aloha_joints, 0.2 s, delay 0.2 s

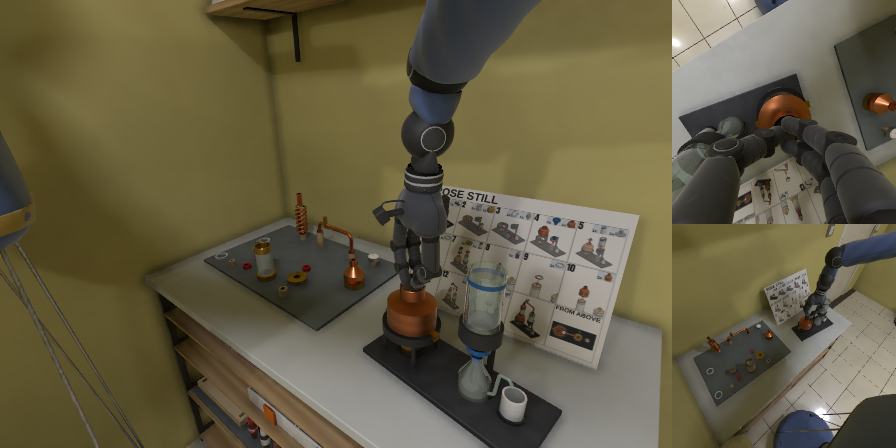R joints 98 71 -120 115 -63 -6 74, 610 -476 190, 7 8 -99, 53 84 10, 0, tips 0 -9 177, 15 6 178, -15 7 178. Torso joints 840. Base. Camera 102 -747 535, 68 62 -38, 65 -75 -5
[1.715, 1.243, -2.092, 2.010, -1.099, -0.109, 1.289, 0.00, 0.000, -0.009, 0.177, 0.015, 0.006, 0.178, -0.015, 0.007, 0.178, 0.840, 0.000, 0.000, 0.000]

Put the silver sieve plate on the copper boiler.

[1.708, 1.239, -2.092, 2.003, -1.092, -0.111, 1.286, 0.00, 0.000, -0.007, 0.176, 0.015, 0.004, 0.177, -0.015, 0.006, 0.177, 0.839, 0.000, 0.000, 0.000]
